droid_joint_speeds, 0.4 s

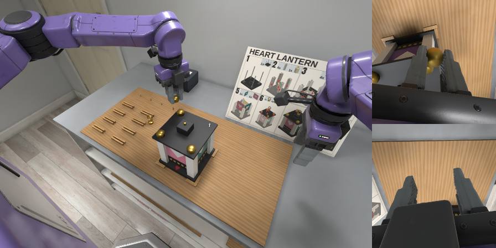R joints 115 58 60 90 73 99 -103, 543 -347 191, 0 -1 -100, -98 -18 0, 56. L joints 101 20 80 80 69 104 92, 547 47 202, 0 0 -100, 92 -40 1, 23. Torso joints 781. Base. Camera 173 -265 580, 55 41 -73, 55 -83 -5

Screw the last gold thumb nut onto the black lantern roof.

[0.00, 0.00, 0.00, 0.01, 0.00, 0.00, 0.00, 0.40, -0.11, -0.49, 0.16, -0.34, -0.14, 0.12, 1.69, 1.00, 0.000, 0.000, 0.000, 0.000]
